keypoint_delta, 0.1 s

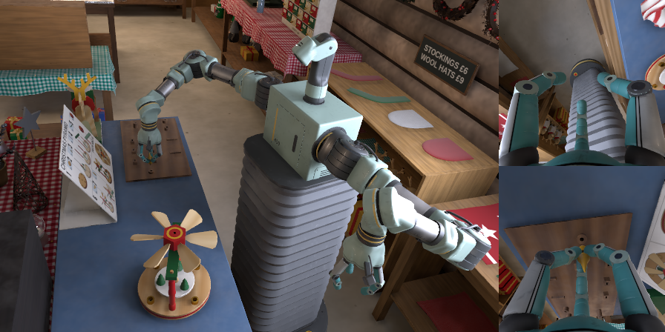R -304 985 1343, 0 100 0, -94 0 34, 7, tips 0 -9 145, 11 6 146, -11 6 145. L 322 756 609, -1 100 0, -93 -1 -38, 55, tips 0 36 147, 31 -18 147, -30 -18 147. Base. Camera 1066, 6 59 81, 99 -10 0

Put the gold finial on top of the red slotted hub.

R503487491493499500507499495t500509495i484493491m514492491 L500500500504500502496500498t500501499i499500499m500500499 B500500500
